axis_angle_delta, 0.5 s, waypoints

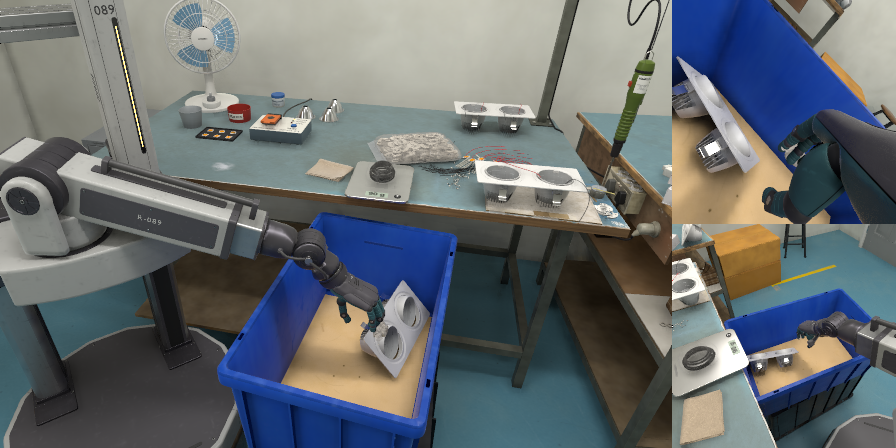R 376 507 612, 1 0 -100, 61 80 0, 43, tips 15 19 122, 22 81 123, 4 72 122, -13 76 119, -28 78 107. Camera 1016 22 1387, -71 46 -54, 54 84 1

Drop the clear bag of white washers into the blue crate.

position: -8.6 4.9 0.0; rotation: 0.33 0.13 -0.93 0.6; gripper: 4.2; thumb: 0.0 0.0 0.0; index: -0.4 -2.5 -0.4; middle: 0.2 2.3 0.2; ring: 0.0 0.0 0.1; little: 0.0 -0.1 0.0
